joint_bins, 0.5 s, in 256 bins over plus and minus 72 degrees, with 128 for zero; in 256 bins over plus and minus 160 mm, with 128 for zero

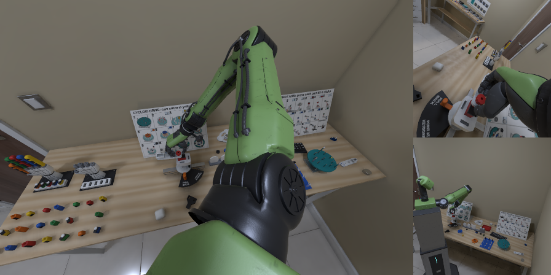R joints -50 116 115 2 81, 407 -311 193, -1 -1 -100, 73 69 -1, 32, tips 15 23 124, 24 70 126, 6 70 125, -10 40 66. Torso joints 806. Base. Head -58 50. Camera 90 -67 757, 34 -54 -77, -85 -53 0

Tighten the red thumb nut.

125 139 123 143 103 45 128 133 129 128 120 128 128 121 128 128 128 128 127 128 128 128 128 128
